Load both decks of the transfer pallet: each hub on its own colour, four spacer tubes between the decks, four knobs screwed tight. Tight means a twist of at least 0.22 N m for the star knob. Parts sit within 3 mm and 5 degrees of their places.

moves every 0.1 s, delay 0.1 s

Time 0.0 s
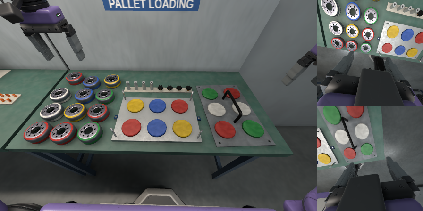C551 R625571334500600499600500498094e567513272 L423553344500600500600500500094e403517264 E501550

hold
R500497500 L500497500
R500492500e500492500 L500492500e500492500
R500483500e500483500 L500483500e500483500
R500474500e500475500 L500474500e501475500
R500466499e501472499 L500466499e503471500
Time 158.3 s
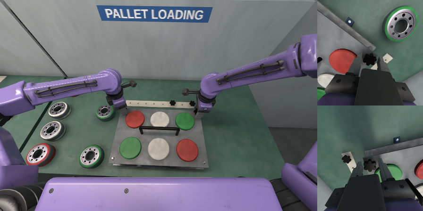C558 R550639326500600500497500400047e582520283 L453639330499600500447500585047e385567286 E500557

R500500501500446500500 L500501500500432500500
R500500501500446500500e527519502 L500501499500431500500e503490501
R500500501500446500500 L500501499500431500500
R500500500500446500500e526521501 L501501500500431500500
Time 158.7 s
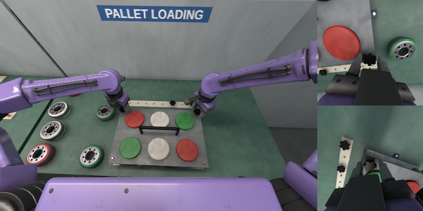C558 R550639327500600500555500416047e591525284 L454639330500600500403500525047e385563286 E500557

R500500500500446500500 L501500500500431500500
R500500499499446500500e521520500 L501499500500431500500e504489502
R500500500500446500500 L500499500500431501500
R500500500500446499500e519520500 L500500499500431501500
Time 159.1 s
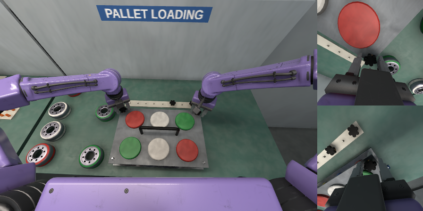C558 R550639327500600499593500463047e599531284 L454639331500600500413500450047e386559286 E500557

R500500500500446500500 L499500499500431500500
R501500500500446500500 L499500500500431500500e504487500
R501500499500445500500 L500500500500431500500
R501501497500445499500 L500499499500432500500e506488501
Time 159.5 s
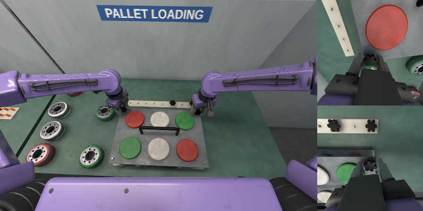C558 R550638328500600500597500522047e605538283 L454639331500600500473500404047e388555286 E500557

R501501498500445499500 L500499499500431500500
R500500500500446500500e511517500 L500499499500431500500e507486501
R500500501500446500500 L500500500500431500500
R500500500500446500500 L501500501500431500500
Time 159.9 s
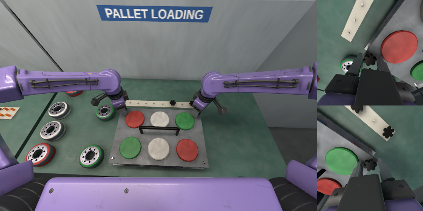C558 R549639328501600500567499575047e608543283 L453639332500600500548500412047e390550287 E500557

R501501498500445500500e509515499 L502500501500431500500e512483502
R501501498500445500500 L501499500500431500500
R500500499500446500500 L500499500500431500500e512483500
R499499501500446500500 L501499500500431500500
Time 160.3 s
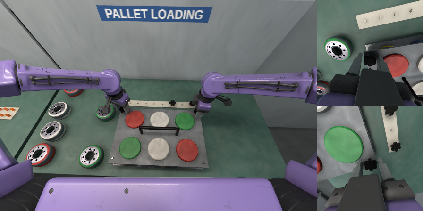C558 R548639328500600500511500599047e611548283 L452639332499600500596501471046e393545287 E500557

R500500501500446500500e506513500 L502499501500431500500e515480500
R502500501500446500500 L502499500500433500500
R501500500500451500500 L501499500500441500500
R500499499500458500500 L500500500500452500500e513486500
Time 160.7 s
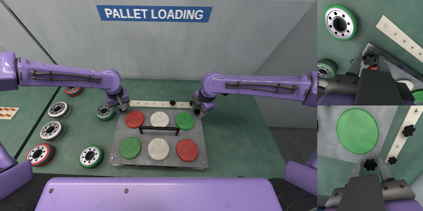C558 R548639327500600500453500588047e613551283 L452639331500600500589500545047e398538287 E500557

R499499499500472500500 L499500500500470500500
hold
L500500500500495500500
R500500500500499500473 L500500500500498500474
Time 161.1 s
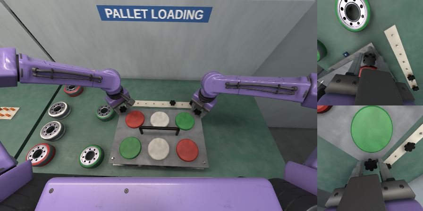C558 R548638327500600500428500569047e614553283 L452639331500600500569500572047e402534287 E500557

hold
hold
hold
R501500499500504500500 L501500500501504500500
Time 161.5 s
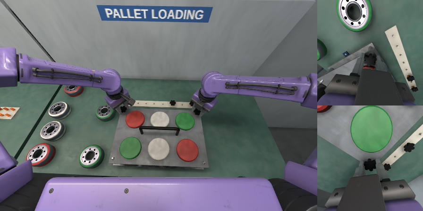C558 R548638327500600501428500569034e614553283 L452639331500600499568501573034e402534287 E500557

R501500499500521500500e499498500 L501500500501522500500
R501500499500541500500 L501500501500542500500
R501501499500558500500e496490501 L501500500500557499500e483520500
R501501499500565500500 L501500500500564499500
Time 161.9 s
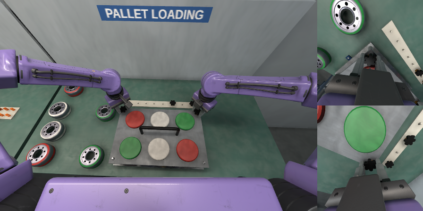C558 R548638327500600501448500585034e614553283 L452639331499600500585501553034e401536287 E500557

R501501499500568500500e493486502 L501500500500567499500e481523499
R500501499500568500500 L501499500500568499500
R500502499500568500500e491485502 L501500500500568499500e484522499
R501502499500568500500 L501500500500567499500
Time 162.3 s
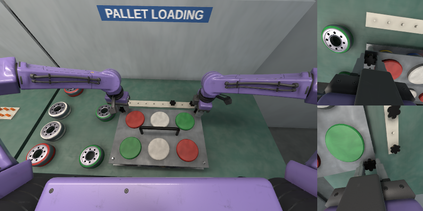C558 R549639328500600500520500598034e612548283 L453639332499600500598501482034e396542287 E500557

R501502499500568500500e489484501 L502500500499567499500e488520500
R501502499500569500500 L502500501499567499500
R501502499500569500500e487482501 L502500501499567499500e490520499
R501502500500569500500 L501500501499567499500
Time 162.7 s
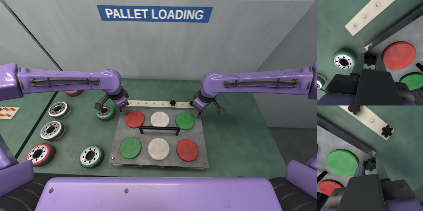C558 R549639328500600500582500557034e608542284 L453639332499600500559501419034e392548287 E500557

R501502500500568500500e484480501 L501500501499567499500
R501501499500568500500 L501499500499567499500
R501501500500568500500e480478501 L501499500499567500500e493516499
R501502499500568500500 L501499500499567500500
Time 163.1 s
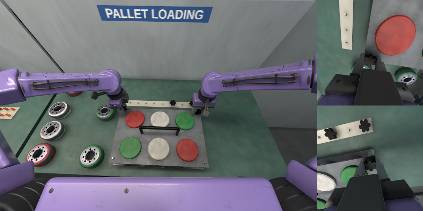C558 R550639328500600500599500485034e603536284 L454639332500600500488500401034e389553287 E500557

R501502499500568500500e476478500 L501499500499567500500
R501502499500568500500 L502499499499567500500
R501501499500569500500e472478499 L501500499499567500500e496514500
R501501499500568500500 L501500499499567500500
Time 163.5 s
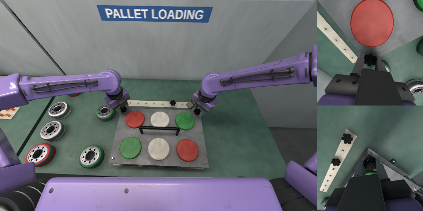C558 R550639327500600500562500421034e596528284 L454639331500600501424500435034e387558286 E500557

R501501499500564500500e469481499 L501500499499563500500
R501501499500558500500 L502500499499558501500
R501501499500550500500e466484498 L502500499499550501500
R501502499500542500500e463484498 L502500500499542501500
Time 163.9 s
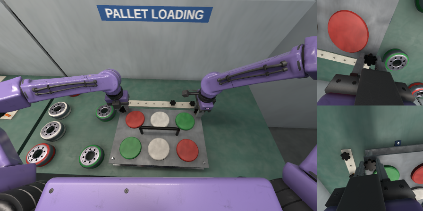C558 R550639326499600500496500400034e586522283 L454639330500600500400500499034e386562286 E500557

R501502500500529500500 L502499500500528501500
L501499500500516500500
hold
L502499500500504500500
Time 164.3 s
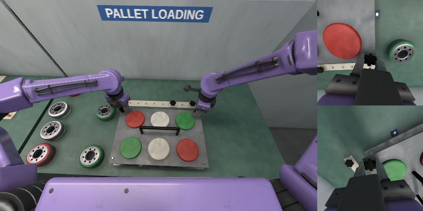C558 R550639326499600500468500405034e578518283 L454639330500600500404500527034e386563286 E500557

hold
hold
R501501499500502499514 L502499500500502500514
hold
hold
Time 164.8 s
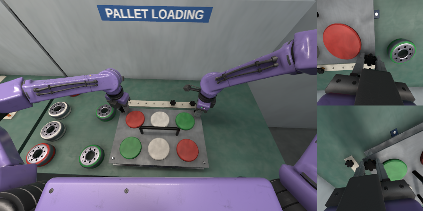C558 R550639326499600500467500406039e577518283 L454639330500600500404500528034e386563286 E500557

R501501500 L502500499
hold
hold
R501495500 L502495499
R501486501e497491490 L502487499
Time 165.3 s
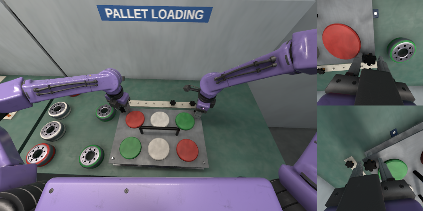C558 R550639326500600500465500406048e576518283 L454639330499600500405499530047e386563286 E500557

R503477501500495500500e500488485 L505477500500494499500
R506473501500487500500 L509470502500485500500
R511476501500476500500 L515472504500473500500e512484508
R516483502500465500500 L522477506499463500500e517482512
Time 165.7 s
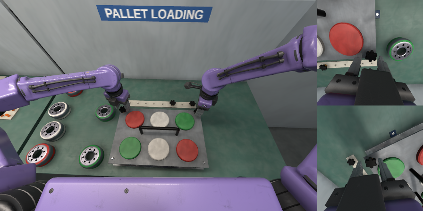C558 R551633326500600500470500405048e576515279 L455633330500600500403500525048e386560286 E500557

R521491503500457500500e544511491 L527485508499455500500e522482516
R523494504500453500500e547517493 L531490510500451500500e527481518
R523496504500451500500e546520493 L532495511500449500496e530482518
R523495504500451500500e542521492 L532498510500449500500e532483518
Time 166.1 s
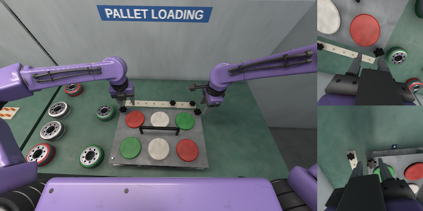C558 R557629327500600500513500401048e589517275 L463627333500600499402500480048e392554290 E500557

R523495503500451500500e539521491 L531501511500449500500e533484517
R523494503500450499500e537522490 L530503511500449500500e534485515
R523495503500450499500e534523489 L529504511501449500500e534486513
R524496503500450499500e532524489 L528504510500449500500e534487511
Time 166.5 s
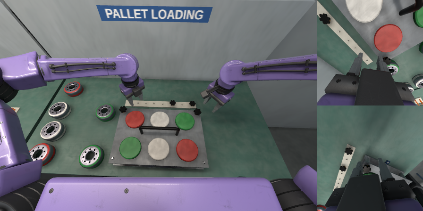C558 R564627329500600500563500423048e602524272 L473627337500600499429499430044e403549296 E500557

R524497503499451500500e530525489 L529504510501449500500e535487510
R524497503499451500500e528525489 L530503510500449500500e537488509
R524498503500451500500e526525489 L531504510500449500500e539489508
R523498503500450500500e524525488 L532504511500449500500e540490507
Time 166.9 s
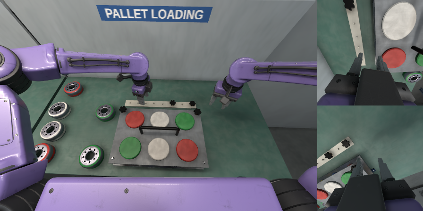C558 R572626331500600500595500468048e612531269 L483629341500600500478499402044e414545300 E500557

R522497503500450499500e521524489 L531504512501449500500e540491506
R521497503500450499500 L531504511501449500500e540493504
R521497503500450499500 L530504511501449500500
R520497503500450500500 L530503510500449500500
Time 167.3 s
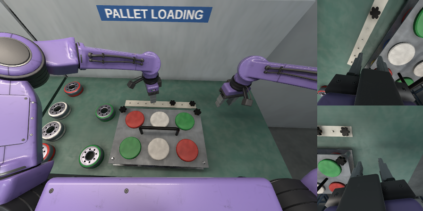C558 R578625332500600500597500523048e620540265 L492630345500600500535500406044e428542302 E500557

R521496504500451500500 L531503510500450500500
R522496503500451500500 L530503510500450500500e539499498
R523496503500451499500 L530503510501449500500e538502498
R523496502500451499500 L529504509501449500500
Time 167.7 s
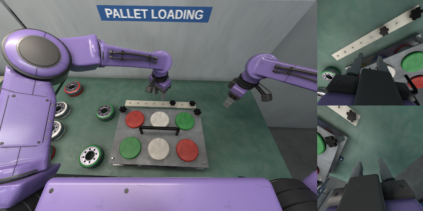C558 R585624333500600500570500571048e624546262 L501631349500600499580500440044e441540302 E500557

R521496502500454499500 L529505509501449500500
R519497502500459500500 L529507509501450500500
R515497502500467500500e506513494 L529511509501451499500
R511498502500475500500 L528517509501453499500e531523500
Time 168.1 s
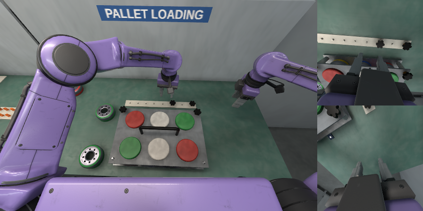C558 R591622334501600500525500597048e627551259 L510633351499600500600501494044e454542301 E500557

R507499501500484500500 L525524508500459499500e522531504
R504500501500491500500 L518532506500469500500e514537507
L511534504500481500500e509533506
L505531502501490500500e504526505
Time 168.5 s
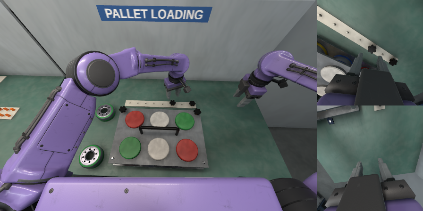C558 R594622334500600500502500600048e628554257 L518640354500600499592501540044e463551301 E500557

L502522501e499518504
Le498510503
L500505500
hold
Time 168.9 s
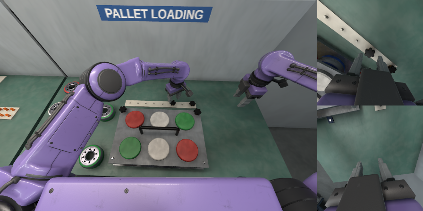C558 R594622334500600500501500600048e628554257 L520648354500600500588500548044e464558303 E500557

hold
hold
L499507499
L499514499
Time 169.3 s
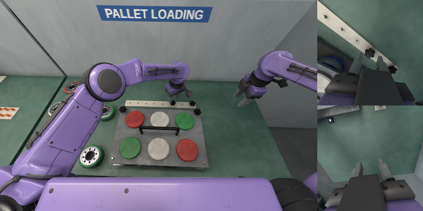C558 R594622334500600500501500600048e628554257 L520648354500600500588500548044e464559303 E500557

L499520499
L499522500
L500519500
L500515500
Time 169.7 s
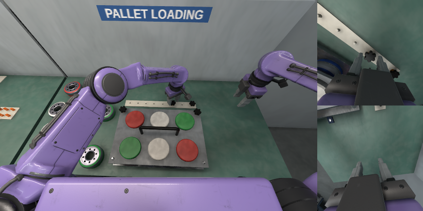C558 R594622334500600500501500600048e628554257 L520654354500600500588500548044e464562303 E500557

L500509499
hold
hold
hold
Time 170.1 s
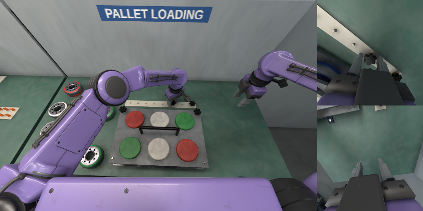C558 R594622334500600500501500600048e628554257 L520657354500600500588500548044e465564303 E500557

hold
L500499500500500500477
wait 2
L500500500
L500496501e496502502
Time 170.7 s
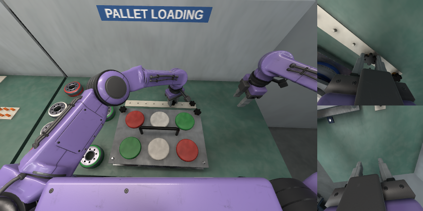C558 R594622334500600500501500600048e628554257 L520657354500600500588500548034e465564303 E500557

L500489501e496497502
L500480502
L499473501
L499471500
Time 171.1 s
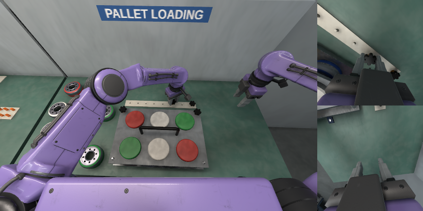C558 R594622334500600500501500600048e628554257 L520654354500600500588500548034e464564304 E500557

L499473499
L499479499
hold
L500494500
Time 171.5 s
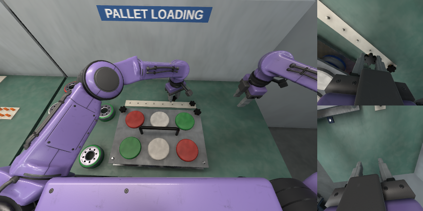C558 R594622334500600500501500600048e628554258 L520645354500600500588500548034e463557303 E500557

hold
hold
hold
R494501501500494500500 L498491500
R489504504500486500500 L496481499500499500500
